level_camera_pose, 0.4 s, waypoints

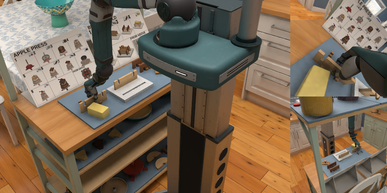R -300 902 1246, 0 100 0, -70 0 71, 18, tips 15 30 124, 21 63 126, 4 64 126. Base. Camera 961, -3 59 81, 100 4 0
R425726561500600500430500571018t500500500i500500500m500500500 B500500500

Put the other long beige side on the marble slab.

R425726561500600500430500571000t500506500i500490500m500491500
